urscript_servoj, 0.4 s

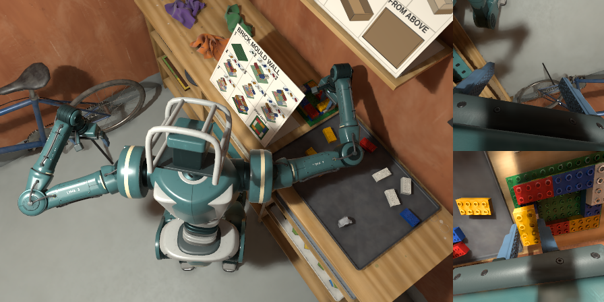R joints 76 75 -58 85 85 -109 65, 431 -500 85, 0 1 -100, 83 56 1, 31. L joints 90 115 -62 135 110 -109 23, 200 424 117, 0 0 -100, 0 100 0, 110. Torso joints 256. Base. Camera -377 -117 1320, 42 2 -91, 4 -100 0
servoj([1.3330, 1.3104, -1.0056, 1.4910, 1.4884, -1.8946, 1.1295]) # right
rq_move(184) # right
servoj([1.5663, 2.0128, -1.0829, 2.3554, 1.9259, -1.9012, 0.4025]) # left
rq_move(0) # left
set_torso([0.256])
set_base([0.000, 0.000, 0.0000])

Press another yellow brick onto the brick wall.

servoj([1.3272, 1.2985, -1.0082, 1.4834, 1.4778, -1.8812, 1.1335]) # right
rq_move(203) # right
set_base([0.000, 0.000, 0.0001])
